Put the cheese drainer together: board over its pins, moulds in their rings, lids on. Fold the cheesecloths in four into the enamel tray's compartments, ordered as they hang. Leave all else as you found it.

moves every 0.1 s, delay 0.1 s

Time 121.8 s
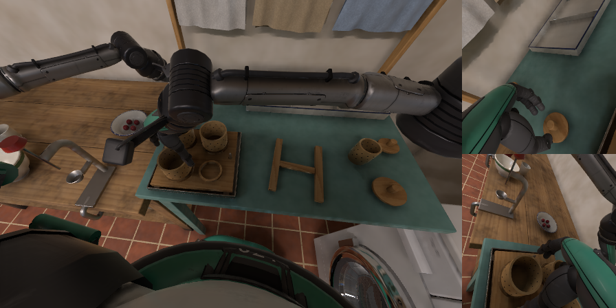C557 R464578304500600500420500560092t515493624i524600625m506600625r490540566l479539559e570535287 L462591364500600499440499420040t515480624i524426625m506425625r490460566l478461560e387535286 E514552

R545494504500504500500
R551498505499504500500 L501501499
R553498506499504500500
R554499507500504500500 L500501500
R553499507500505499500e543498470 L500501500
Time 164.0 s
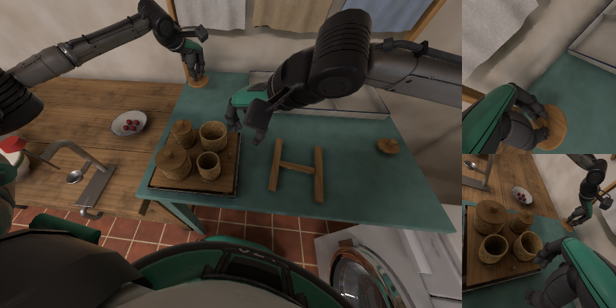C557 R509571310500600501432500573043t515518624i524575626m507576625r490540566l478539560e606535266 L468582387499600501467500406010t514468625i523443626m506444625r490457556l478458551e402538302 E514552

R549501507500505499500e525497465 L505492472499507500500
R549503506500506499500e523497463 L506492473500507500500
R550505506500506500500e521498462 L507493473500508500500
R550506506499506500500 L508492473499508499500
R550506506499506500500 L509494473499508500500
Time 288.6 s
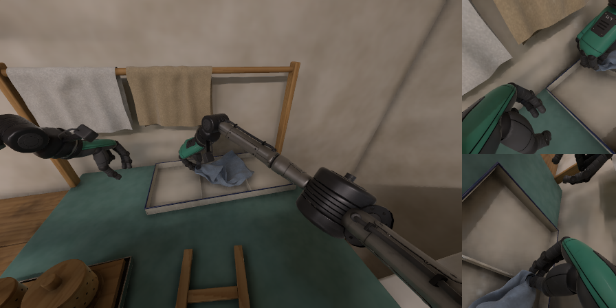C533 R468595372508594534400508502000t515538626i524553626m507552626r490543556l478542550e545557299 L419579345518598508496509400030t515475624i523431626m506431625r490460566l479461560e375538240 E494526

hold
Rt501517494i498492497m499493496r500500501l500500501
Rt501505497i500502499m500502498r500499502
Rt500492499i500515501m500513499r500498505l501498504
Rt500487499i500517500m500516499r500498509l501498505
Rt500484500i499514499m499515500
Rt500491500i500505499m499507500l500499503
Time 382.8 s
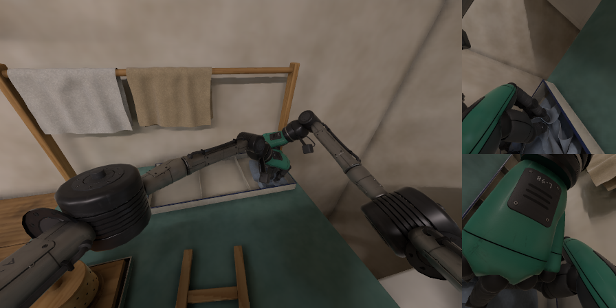C533 R534595385492596527401490505000t514538625i524548625m506549625r490543558l478541552e577564294 L541600364502594535401507488000t513460625i525451625m506447625r490457556l478458551e456549290 E494526

hold
hold
L500500500
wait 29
R500499500
R500497500500499500500 L499498500500499499500
R499495500 L498495499
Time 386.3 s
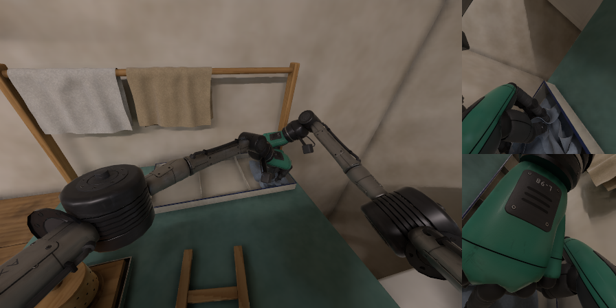C533 R534595385492596527401490505000t514538625i524548625m506549625r490543558l478541552e577564294 L542600365502594535401507488000t513460625i525451625m506447625r490457556l478458551e458549289 E494526

R498493500 L496491499501499499500
R497491500500499499500 L495488498501500499500
R497490500 L494486498501500498500
R497489500500498498500 L494484498501499498500
R497490501 L493484498501499498500
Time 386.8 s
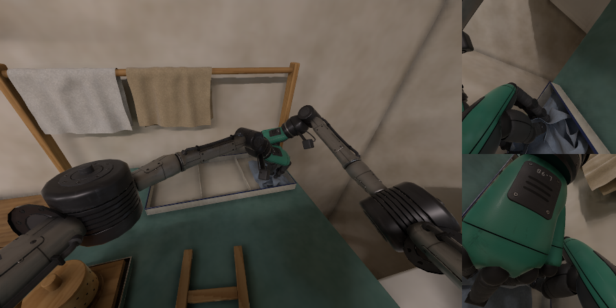C533 R533591385492596527401491504000t514538625i524548625m506549625r490543558l478541552e576562295 L540595364504593536401510487000t513460625i525451625m506447625r490457556l478458551e453547290 E494526

R496488501500498498500 L493484498501499498500
R493489499 L490485498501499498500
R489489498500499498500 L488485497501499498500
R486490498500499498500 L485487496501498498500
R484489498500498498500 L484488496501498498500e478491499
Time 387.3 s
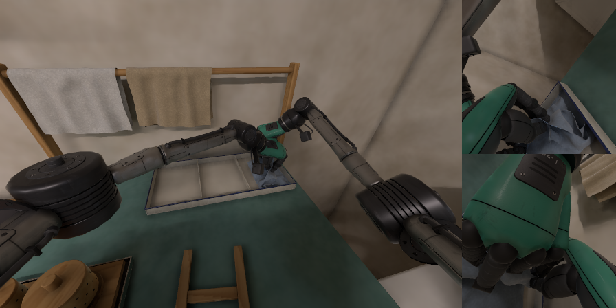C533 R530586385495596526400494501000t514538625i524548625m506549625r490543558l478541552e574559296 L535587363507592538402513485000t513460625i525451625m506447625r490457556l478458551e444545291 E494526

R483490497500498498500 L482490496500498498500
R484490497500499497500 L482490495500498499500
R484492496500499497500 L482492495500498499500
R483493497500499498500 L482491497501498499500
R483496497500499498500 L482494497
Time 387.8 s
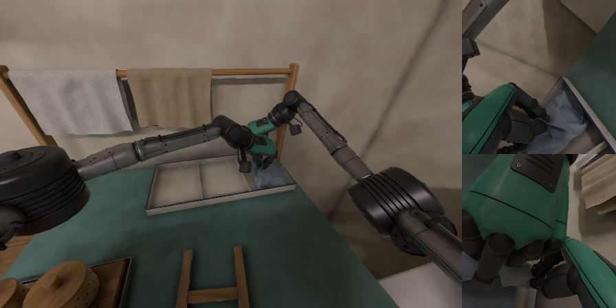C533 R522582384498597526400498498000t514538625i524548625m506549625r490543558l478541552e570556298 L526583361508592539403516481000t513460625i525451625m506447625r490457556l478458551e433542290 E494526

R483498498500499498500 L482497497500499499500
R483501497500499498500 L482501497500498499500
R483503497500499498500 L482503497
R483504496500499498500 L483505496500499500500
R484504496499499498500 L483505496500499501500
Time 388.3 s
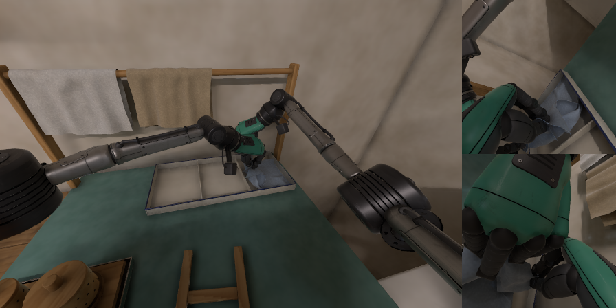C533 R514582383501597526400502497000t514538625i524548625m506549625r490543558l478541552e565555299 L518583360508591540404518479000t513460625i525451625m506447625r490457556l478458551e423542288 E494526

R484504496499499498500 L483506495e484498495
R484504497500499498500 L482507495499498500500
R484504497500499498500 L483506496
R485502497 L486505497500499500500
R489502497500499499500 L489504497
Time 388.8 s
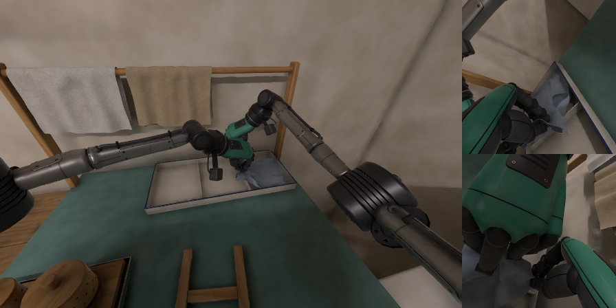C533 R505584380504597525400505495000t514538625i524548625m506549625r490543558l478541552e560555300 L509585358507591540404517477000t513460625i525451625m506447625r490457556l478458551e415542285 E494526

R493502498 L492503497500499500500
R496501499500500499500 L495500498
R498500500
R499499500
hold
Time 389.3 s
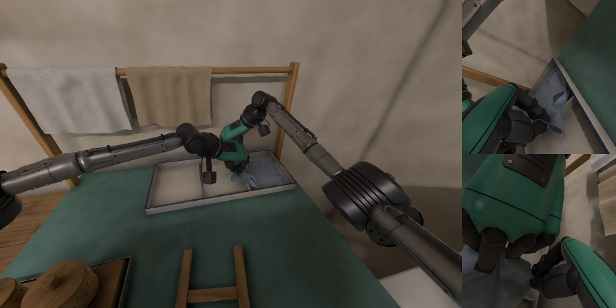C533 R502584380505597525400507495000t514538625i524548625m506549625r490543558l478541552e558555300 L506586357506591540405518476000t513460625i525451625m506447625r490457556l478458551e412542283 E494526

hold
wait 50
R501499500 L501499500
R503497500500500501500 L503497500
R506495500 L506495501
R510494501500500502500 L510493502500501501500
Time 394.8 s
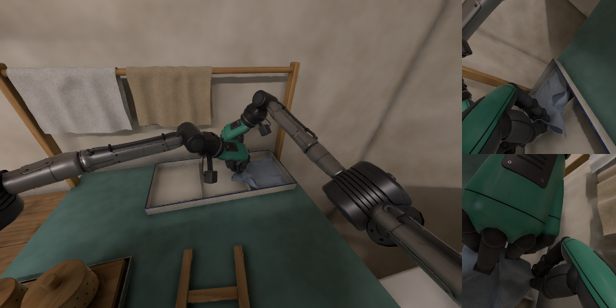C533 R503584380505597525400506495000t514538625i524548625m506549625r490543558l478541552e558555300 L507586357506591540405517476000t513460625i525451625m506447625r490457556l478458551e412542284 E494526

R512492502500500502500 L514491502
R515491502500501503500 L516488503500501501500
R516490502501501503500 L517487503
R517492502501501503500 L518489503500501501500
R517493503500501503500 L519491503
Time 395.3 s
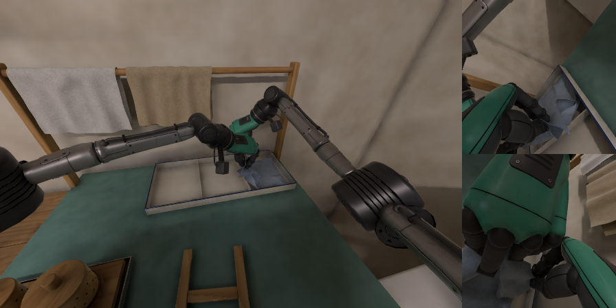C533 R510580381501597526400502496000t514538625i524548625m506549625r490543558l478541552e562555300 L514581358506592540404516477000t513460625i525451625m506447625r490457556l478458551e418540286 E494526

R519496503500501503500e512497498 L519495503e518494505
R520498504501501503500e513498498 L519498503
R520501504501501502500 L520500503500500501500
R520504504500501502500 L521503503
R520505504500501503500 L521503504
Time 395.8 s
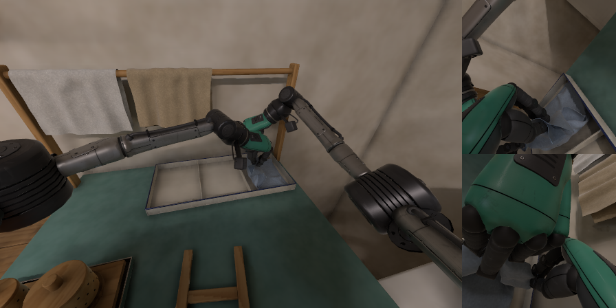C533 R519579383497596527400497497000t514538625i524548625m506549625r490543558l478541552e568555299 L523580360504592539404514478000t513460625i525451625m506447625r490457556l478458551e428539290 E494526

R521505504501501503500 L520504504
R520505503501502502500 L519504503500500501500
R518505502500501502500 L518505503
R516508502500501502500 L516507503
R514510502 L514509503
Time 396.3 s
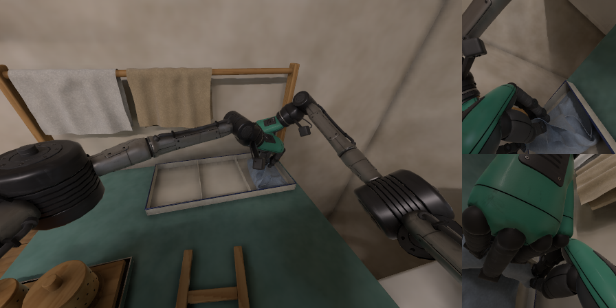C533 R529582385493596527400493499000t514538625i524548625m506549625r490543558l478541552e573557297 L533582362503592539403513478000t513460625i525451625m506447625r490457556l478458551e439540291 E494526

R512511502 L512511502501500501500
R511511502 L511511502
R512511502500501501500 L512510501500500501500
R512511503 L512510501
R512511503 L512511502500500501500
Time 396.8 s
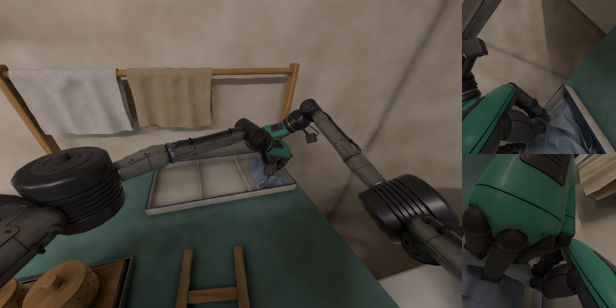C533 R535588386492596527400491501000t514538625i524548625m506549625r490543558l478541552e575558296 L539588363502592539403512478000t513460625i525451625m506447625r490457556l478458551e447542291 E494526

R511510503500500501500 L511511502
R510510502 L511510502500500501500
R510509501500501501500 L510509502
R508507501 L508507501
R506506501 L506505500
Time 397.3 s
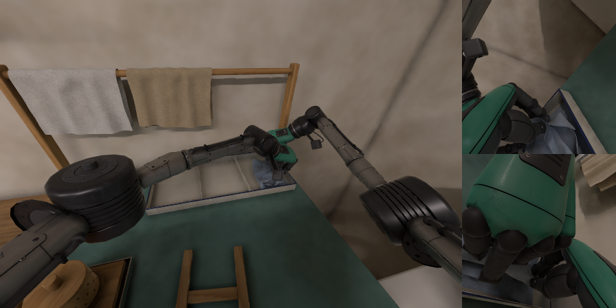C533 R540593387490596527401490501000t514538625i524548625m506549625r490543558l478541552e575559296 L545593364501592539403510478000t513460625i525451625m506447625r490457556l478458551e455545290 E494526

R502503501
hold
R500499500
hold
L500500500
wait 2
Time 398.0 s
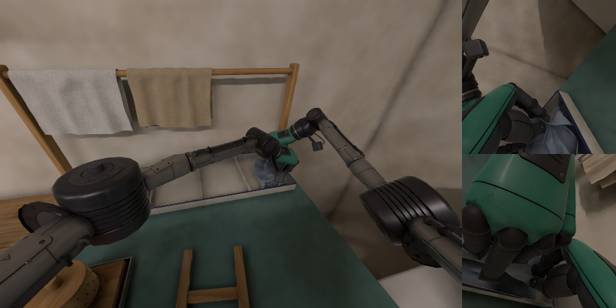C533 R541594388490596527401490501000t514538625i524548625m506549625r490543558l478541552e575559296 L546594365501592539403511478000t513460625i525451625m506447625r490457556l478458551e457546290 E494526

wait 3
Lt503483494
Rt501505498i500501500m501503499r500500502l501499502 Lt503491496i498501499m500502498r500501502l500501501
Rt501496499i501512502m501512500r500498506l500499503 Lt502504499i500490501m500493499r500502506l501502505
Rt501490499i500517501m500517500r500499504l501498505 Lt502512500i500486501m500487500r500501506l501503506
Rt501489500i500514500m500515501l500499503 Lt501514500i500485500m500486501r500501505l501502507
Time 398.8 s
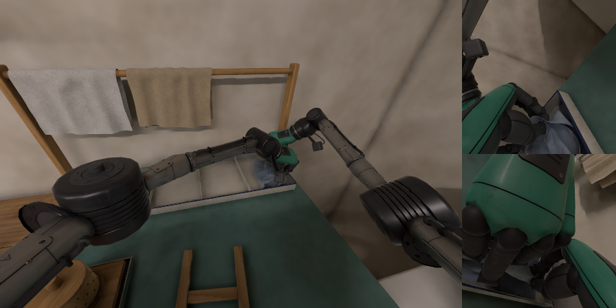C533 R541594388490596527401490502002t515537624i524551626m507555625r490541561l478540555e575559296 L546594365501592539403511478000t515460624i524446625m506444624r490459559l479460554e457546290 E494526

Rt500492500i499508498m500508500r500500502 Li499489500m500492501
Rt500497500i500506499l500500502 Lt500504500i499495500r500500502
Rr500500502 Lr500500502
Rr500500502 Ll500500501
Rl501500501 Lr500500502
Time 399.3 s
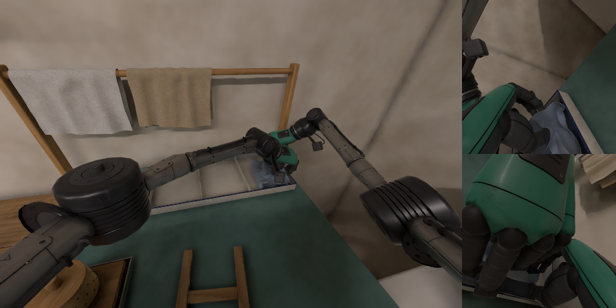C533 R541594388490596527401490502024t515527624i524566625m507566625r490541564l478539559e575559296 L546594365501592539403511478025t515473624i524434626m506433626r490459564l479461559e457546290 E494526

Rr500499501 Lr500501501
Rr500499501 Lr500501501
hold
L501499500
R501499500
R502498500 L502498500
R502497500 L503498500
R503496501 L505496499
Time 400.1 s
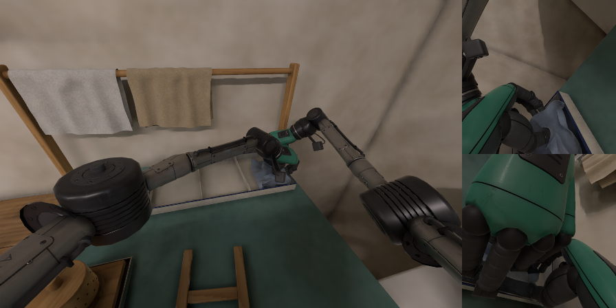C533 R542594388490596527401490502025t515527624i524566625m507567625r490540566l479539559e575559296 L546594365501592539403510478024t515473624i524434626m506433626r490460566l479461560e457546290 E494526

R504494501 L505494499499500500500
R503490501 L505490498499499500500e505491500
R502488500500501500500 L504488498499499500500
R501485499 L501485498499498500500
R500483498500502499500 L499484497498497499500
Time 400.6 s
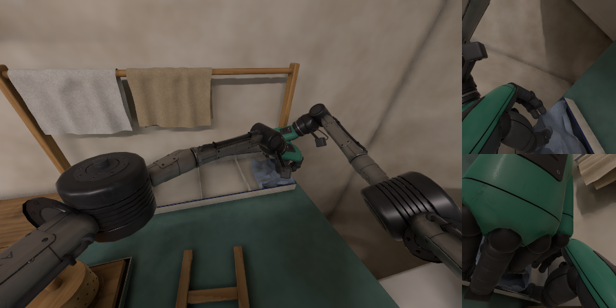C533 R543590388490596528401490502025t515527624i524566625m507567625r490540566l479539559e575557296 L549590364501593538403510477024t515473624i524434626m506433626r490460566l479461560e460543290 E494526

R498482497499503499500 L494483496497495499500
R496483496498505500500 L489484494496493498500
R496485495497507501500 L483485492496490497500
R495487493497508501500 L478486491496487496500
R494488492496509501500 L475487491495485496500e469483502
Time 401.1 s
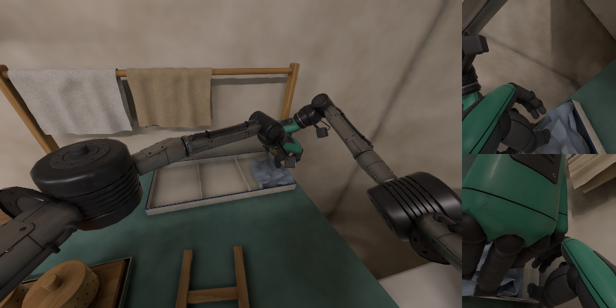C533 R542582387493596526401490509025t515527624i524566625m507567625r490540566l479539559e578557296 L545583362500594533407512466024t515473624i524434626m506433626r490460566l479461560e453538291 E494526

R493488491496510502500e510504495 L474487491495485496500
R492488491495511502500e510503495 L473487490494484496500
R492487491495511502500 L474485490494484496500
R493491490495510502500 L473488489494484496500
R493488492496510502500 L474486490495485496500
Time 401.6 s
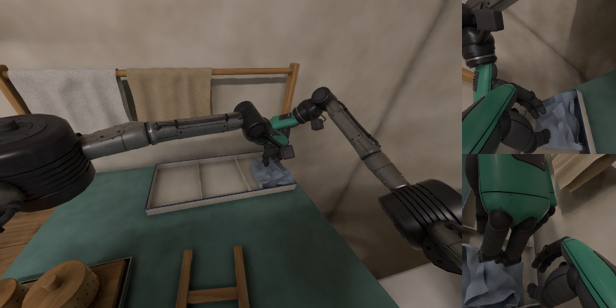C533 R539577382494598519404489527025t515527624i524566625m507567625r490540566l479539559e583559293 L532576356499597525420514442024t515473624i524434626m506433626r490460566l479461560e438530291 E494526

R494488493496510501500 L474489490495485496500
R494489493496509501500 L477490491496487497500
R495492494497507501500 L482493493496490497500
R496494496498505501500 L488494495497493498500
R498497498 L493497497498495499500
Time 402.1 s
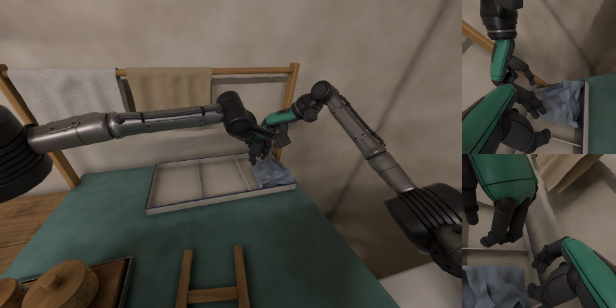C533 R536571378495599514410489543025t515527624i524566625m507567625r490540566l479539559e585560292 L520571352501598518437514424024t515473624i524434626m506433626r490460566l479461560e427527288 E494526

L497498498
hold
R500499499
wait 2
Rt500499500i500501500m500501500
R500500500499501500500t500497500i500503500m500503500
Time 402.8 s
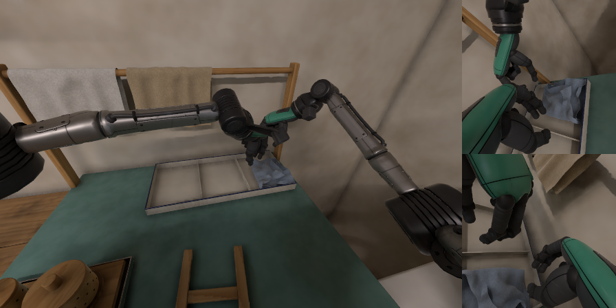C533 R535570378494599513411489545025t515527624i524566625m507567625r490540566l479539559e585560292 L518570351501599516440514421024t515473624i524434626m506433626r490460566l479461560e425526288 E494526

L499499500
R500501499498503499500 L498499499
R501502499497504499500 L496499499
R502504498495507498500 L494500498499499499500
R502506498494510497500 L492500498
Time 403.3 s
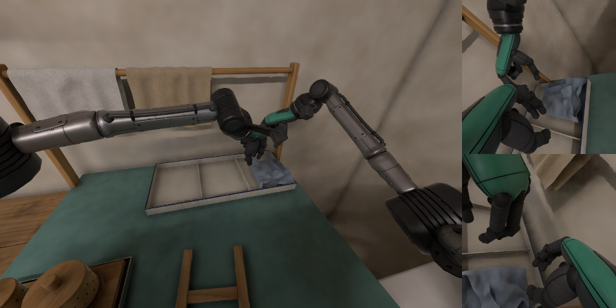C533 R536571377496599510413492549030t515524624i524569626m507569625r490540566l479539559e585559292 L517570351501599516441514421024t515473624i524434626m506433626r490460566l479461560e425526287 E494526

R503508498492512496500 L491500498499499499500
R504509498491512495500 L489499498499498499500
R504510498491513495500 L489500497
R503510498491513496500 L489500497499499499500
R503510498491513496500 L490500497499499498500
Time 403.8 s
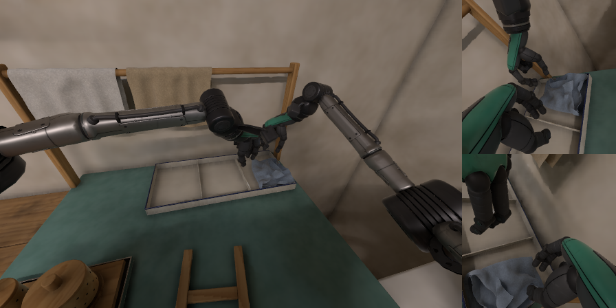C533 R537575376503600497424504565030t515524624i524569626m507569625r490540566l479539559e584558293 L513570350502599515443513419024t515473624i524434626m506433626r490460566l479461560e420527286 E494526

R503510498491513495500 L490499497
R503510498491513495500 L489499497499498499500e490497495
R503509498491513496500 L489499498499498499500
R503509498491513496500 L489499498499499499500
R503510497491513496500 L489501498499499499500
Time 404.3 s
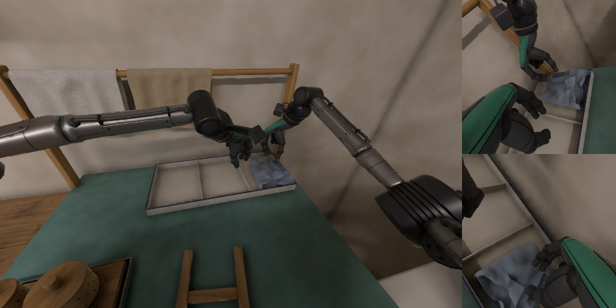C533 R539581374507597478443522579030t515524624i524569626m507569625r490540566l479539559e581557294 L507570349505599513445514417024t515473624i524434626m506433626r490460566l479461560e415527284 E494526

R503510498492513495500 L489500498499499499500
R503510498492512496500 L490500497499499499500
R503511498493510496500 L491499498499499499500
R504512498494509497500 L493499498499499499500
R504512498496506498500 L495499499
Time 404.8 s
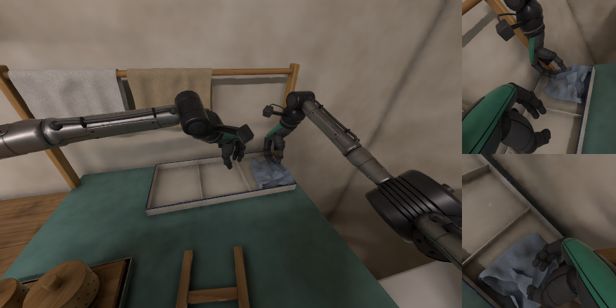C533 R541587373508593463462537585030t515524624i524569626m507569625r490540566l479539559e577556296 L502570347507599512447513416024t515473624i524434626m506433626r490460566l479461560e410528282 E494526

R503513498497503499500 L497500499
R502514498 L499500499
R501514498
R501512498
R501511498500501500500
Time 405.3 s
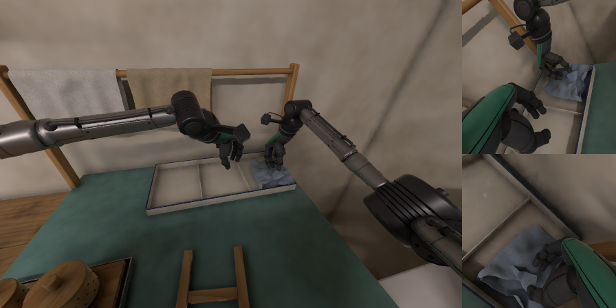C533 R542593372508591459467541585030t515524624i524569626m507569625r490540566l479539559e577558296 L501570347507599511447513416024t515473624i524434626m506433626r490460566l479461560e409528281 E494526

R501509498
R500506499
hold
R500501500
hold
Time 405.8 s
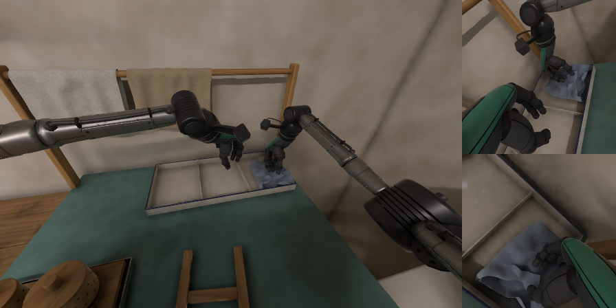C533 R542597371507591459467541585030t515524624i524569626m507569625r490540566l479539559e578560295 L501570347507599511447513416024t515473624i524434626m506433626r490460566l479461560e409528281 E494526

hold
hold
hold
R500500499500500499500t500496500i500504500m500504500
R500500499499499499500t500494500i500506500m500506500
R501501499498499498500
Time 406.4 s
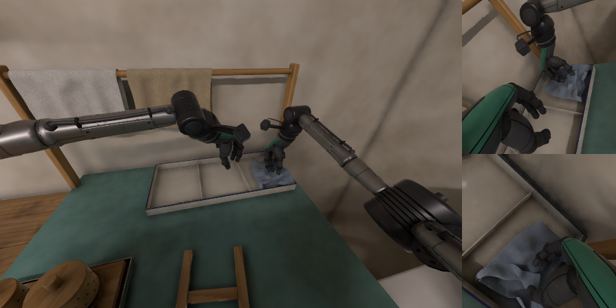C533 R542597371508591459468541585034t515523624i524571626m507571625r490540566l479539559e578560295 L501570347507599511447513416024t515473624i524434626m506433626r490460566l479461560e409528281 E494526

R501501498496499497500
R502502495497499497500
R502501494498499498500
R504501492
R504499492
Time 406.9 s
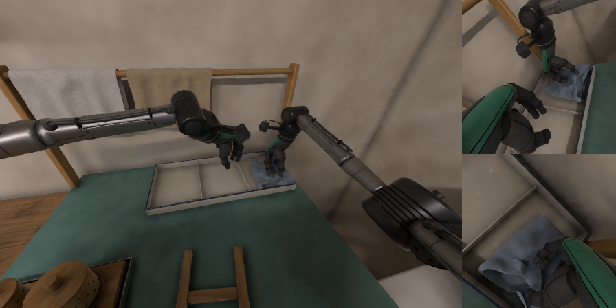C533 R543598369512588455468546583042t515518624i524575626m507575625r490540566l479539559e577560295 L501570347507599511447513416024t515473624i524434626m506433626r490460566l479461560e409528281 E494526

R504500491
R504499491
R503498492501500500500
R503496492502499501500
R503495493504498502500
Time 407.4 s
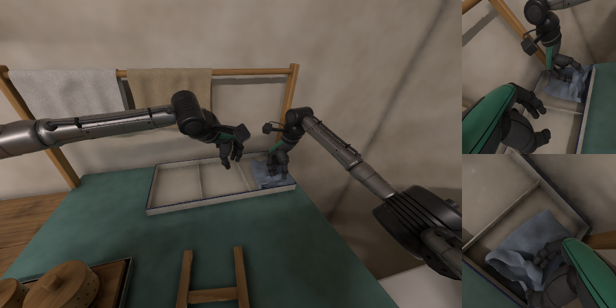C533 R545597365512589456468545583042t515518624i524575626m507575625r490540566l479539559e581562293 L501570347507599511447513416024t515473624i524434626m506433626r490460566l479461560e409528281 E494526

R503493493505498502500
R502494493504499502500
R502495494504499502500
R502497496
R502497498
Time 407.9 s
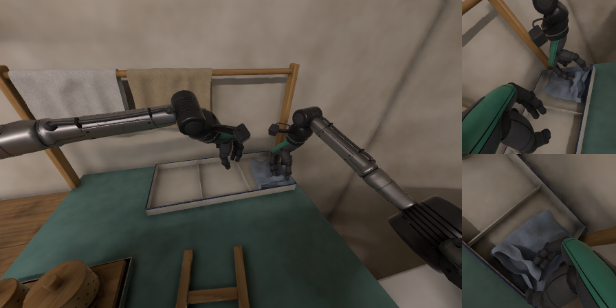C533 R546595362510593463464538585042t515518624i524575626m507575625r490540566l479539559e588565289 L501570347507599511447513416024t515473624i524434626m506433626r490460566l479461560e409528281 E494526

R501499499500499500500
hold
hold
hold
R500499500501500501500t500506500i500495500m500495500
R500500501502500502500e506499498
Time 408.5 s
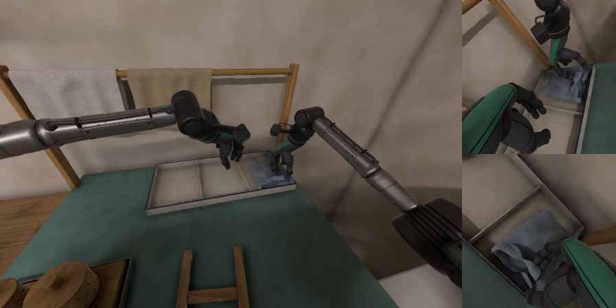C533 R547595362510593464463537585042t515518624i524575626m507575625r490540566l479539559e589565288 L501570347507599511447513416024t515473624i524434626m506433626r490460566l479461560e409528281 E494526

R500500501505499505500i500494500
R500501502508499508500t500504500i500494500m500495500
R501501503509498510500t500504500m500495500
R501503503509498510500t500502500i500498500m500499500
R501504502508498508500t501507498i499496499m500497499r500500498l500500499
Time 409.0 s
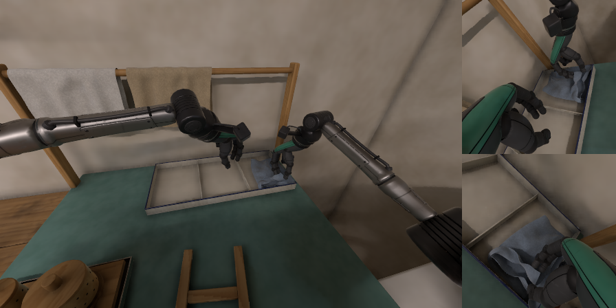C533 R546595363500597474458523588026t515526624i524566626m507567625r490540566l479539559e593567284 L501570347507599511447513416024t515473624i524434626m506433626r490460566l479461560e409528281 E494526

R500506500506499506500t500501500i500498500m500499500r500500499l500500501
R501507500t500505499i500496499m500496499l500500499
R501507499t500508498i500495499m499495499r500500497l501500497
R501505500t500499500i500502500m500500501r500500501l501500500
Rt500496501m500502501
